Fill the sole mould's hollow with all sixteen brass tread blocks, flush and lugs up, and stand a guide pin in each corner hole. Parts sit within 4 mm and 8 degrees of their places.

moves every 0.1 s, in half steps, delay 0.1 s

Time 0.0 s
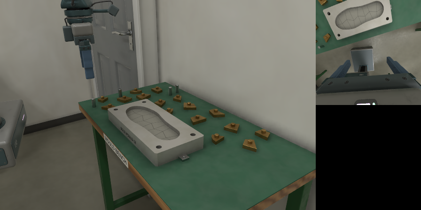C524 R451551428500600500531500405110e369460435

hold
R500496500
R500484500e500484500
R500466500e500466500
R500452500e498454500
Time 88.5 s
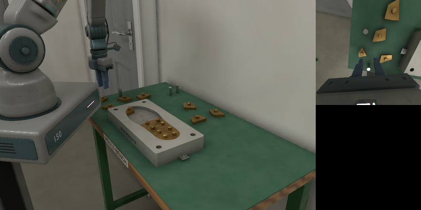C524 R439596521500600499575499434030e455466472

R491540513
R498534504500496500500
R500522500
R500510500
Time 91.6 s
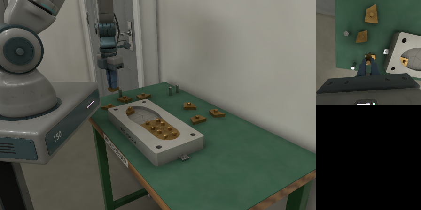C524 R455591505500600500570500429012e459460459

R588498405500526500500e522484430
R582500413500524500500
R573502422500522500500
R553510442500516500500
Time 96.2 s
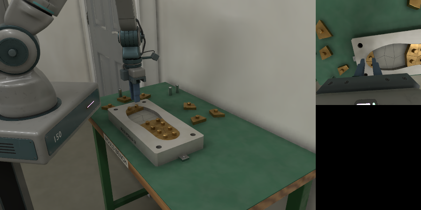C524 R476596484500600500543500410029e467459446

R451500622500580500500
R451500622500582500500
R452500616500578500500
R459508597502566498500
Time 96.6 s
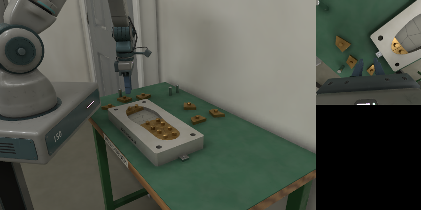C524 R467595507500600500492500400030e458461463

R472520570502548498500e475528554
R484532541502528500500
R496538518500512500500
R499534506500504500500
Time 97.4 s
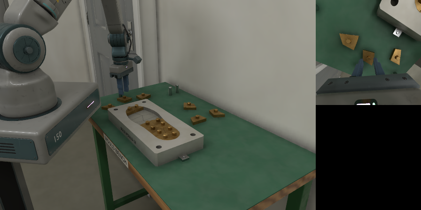C524 R461604524501600500455500411030e453470478

hold
R500506500
R500514500500498500500
R500522500
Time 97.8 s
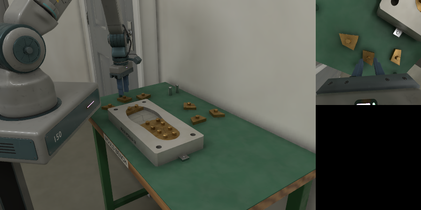C524 R461605524501600500455500411030e453471479

R500524498
R500518498
R500510500
hold
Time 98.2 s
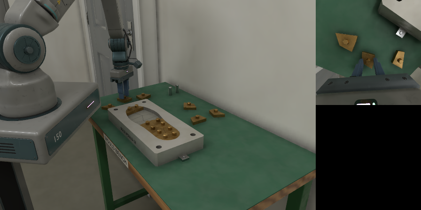C524 R461609523501600500456500410030e454474481

R500502500
R500500500500500500470
hold
hold
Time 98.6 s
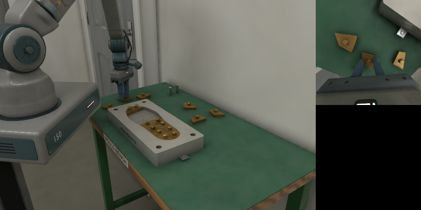C524 R461610524501600500456500410028e454474481

hold
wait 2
R502486496502494500500
R503470492500484500500
R510440481500464500500
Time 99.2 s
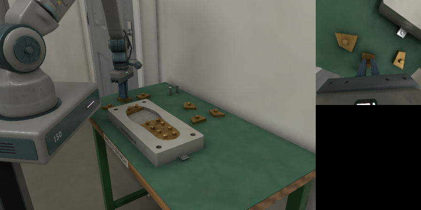C524 R461609524501600500457500410012e454474481

R515420471500444500500
R520422460502428500500
R520442456500418500500
R522468454500416500500
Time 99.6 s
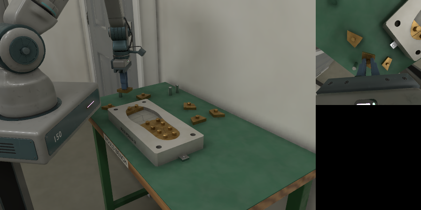C524 R464595518501600501492501400012e457464468

R522486456500416500500e541494445
R520498452500414500500
R520500452500414500500
R522498454500416500500
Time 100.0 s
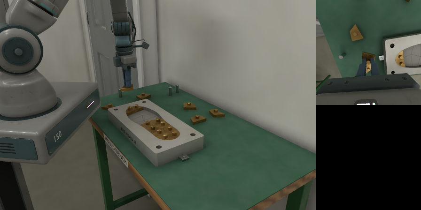C524 R468591509500600501550501414012e464461456

R522498454498416500500
R522500452498414500500
R522500452500414500500
R522498452500416500500e535508439
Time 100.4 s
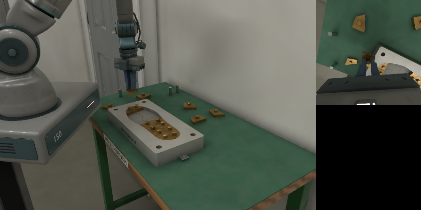C524 R472591499500600500591500458012e471462446

R522498452500416500500
R522500450500416500500
R524500452500414500500
R524498452500414500500
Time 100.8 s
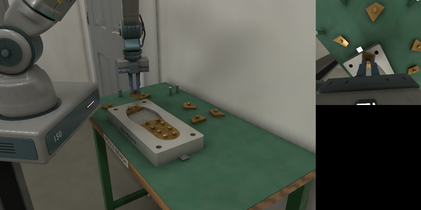C524 R477591489499600500598501518012e478464434

R524498452500416500500
R522498456500422500500
R519500462500432500500
R515510471500450500500e517518463
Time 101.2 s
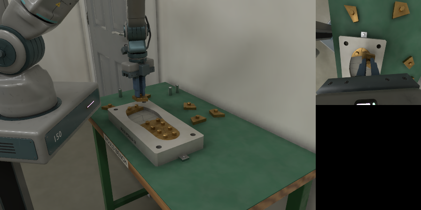C524 R482591479499600499572501570012e482466421

R510520481500466498500
R505526490500482498500
R502528498
R500520500
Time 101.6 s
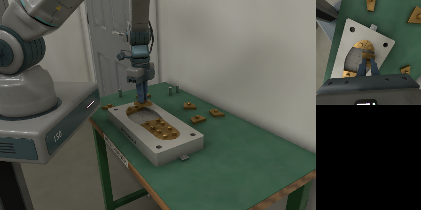C524 R484595475500600499550501587012e485470417

R500512500
hold
hold
hold
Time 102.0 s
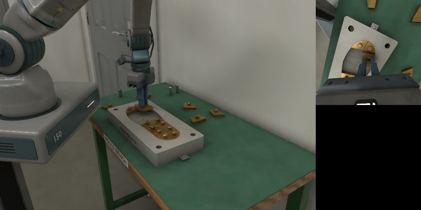C524 R484598474500600499550501587012e487472419

R500500500
R500502500
R500506500
R498508500
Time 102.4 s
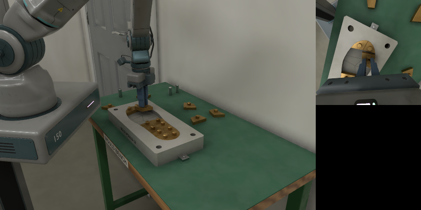C524 R484599475500600499550501587012e487472419

R498510500
R500510502
R500510502
R500508504
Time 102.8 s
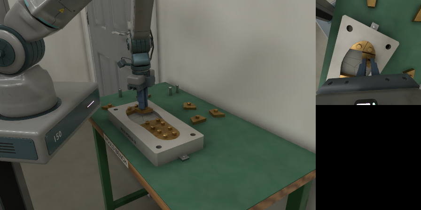C524 R484601475500600499550501587012e488473420

R500506504
R500504502
R500502502
hold
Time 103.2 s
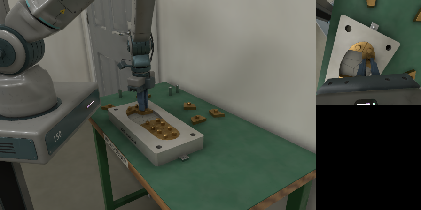C524 R484602475500600499550501587012e489475421

hold
R500498500
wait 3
R500500500500500500510
R500500500500500500509
hold
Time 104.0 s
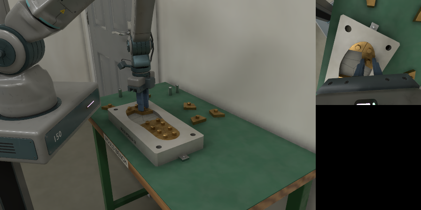C524 R484602475500600499550501587022e488474422

hold
R500494500
R500482500
R502470500500502500500
R510466499500508500500
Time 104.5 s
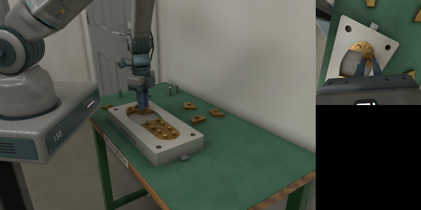C524 R484601475500600499550501587021e488473421

R529472494500520500509
R559484491500542500500
R585496487500564502500
R604500485500578502500
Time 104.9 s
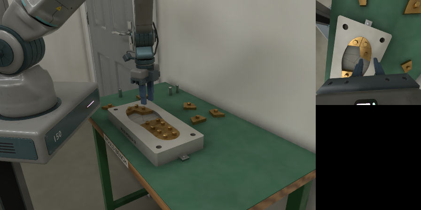C524 R490595474500600499563500578030e486470417

R612500482500582500500e516522481
R616498482500584498500e517524485
R612500482500582498500
R604502485500576500500
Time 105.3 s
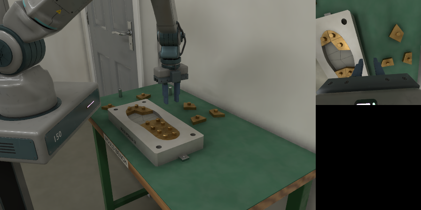C524 R512595471499600499595501531030e489475413

R586508485500564500500
R561520489500546498500
R537532493500528498500
R516538497
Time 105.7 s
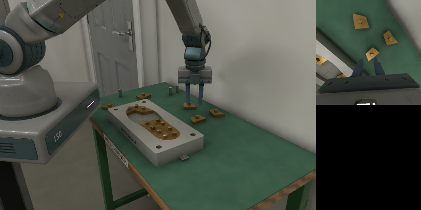C524 R530597468499600500599501485030e492480414

R506534499500504500500
R502522502
R500512500
hold
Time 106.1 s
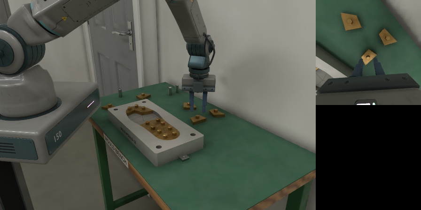C524 R533604468499600500598501479030e495485416

hold
hold
R500506500
R500514500500498500500
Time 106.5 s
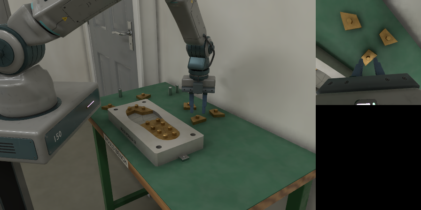C524 R533605468500600500598500480030e495485416

R500522500
R500524502
R500518500
R500512500
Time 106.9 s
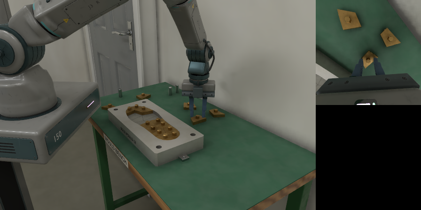C524 R533609468499600500598501480030e497488417

hold
hold
hold
R500498500500500498470
hold
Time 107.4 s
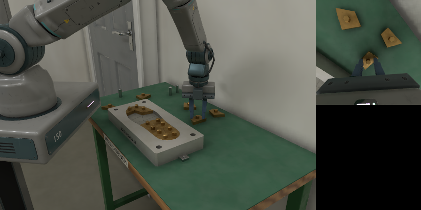C524 R533610468499600500598500480030e497489418

R500500500500500500500
hold
hold
hold
R490486499
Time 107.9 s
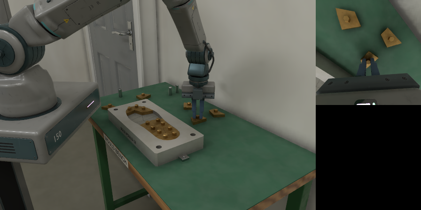C524 R533610468500600500598500480012e497488418

R476468500500498500500
R442440499500494500500
R408420498500490500500e447416483
R382422496500488500500
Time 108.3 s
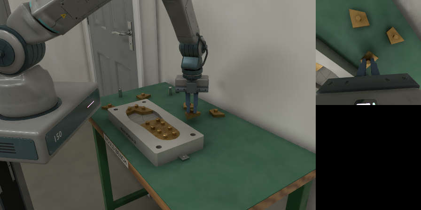C524 R525602468500600500599500483012e493482417

R370440495500486500500
R366468496500486502500
R366486496500486502500
R374496497500486502500
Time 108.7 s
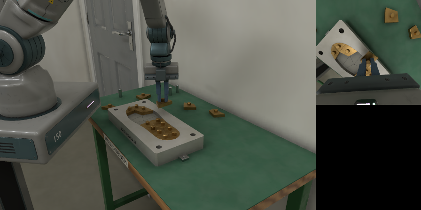C524 R499591467500600500600500492012e480464417

R388500496500488502500
R416510497500492502500e479484532
R446520497500494500500e495498530
R472526500e508510529
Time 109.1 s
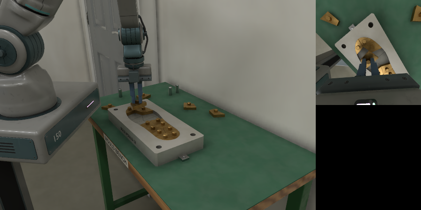C524 R478592466500600500600500500012e471457424

R488528501e512514527
R498520500e510512519
R502510500e505508510
R500502500e502504504
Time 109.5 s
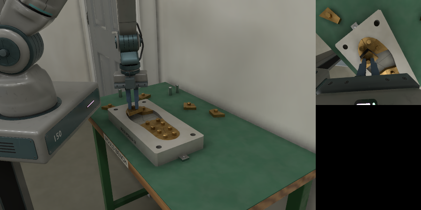C524 R476597466500600500600500501012e473459429

R498500500e500502502
hold
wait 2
R500502500
R500506500
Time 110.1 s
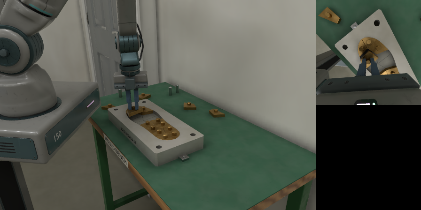C524 R476598467500600500600500501012e474459430

R500508500
R500510500
R498510500
R498508504
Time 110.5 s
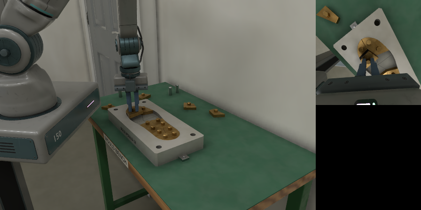C524 R476600467500600500600500501012e475460431

R495508506
R494506505
R494506505
R496504504
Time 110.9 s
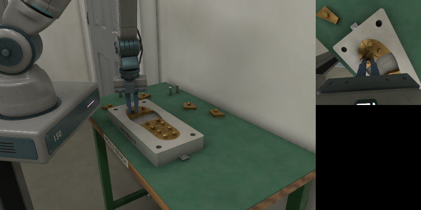C524 R475602468500600500600500501012e475461434

hold
hold
R500502500500500502510
R500502500500500502509
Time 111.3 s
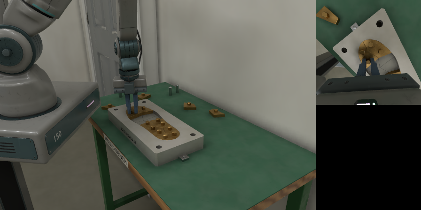C524 R475602468500600500600500501012e475462435

R500500500500500500500
R500488500
R500474500
R498468504
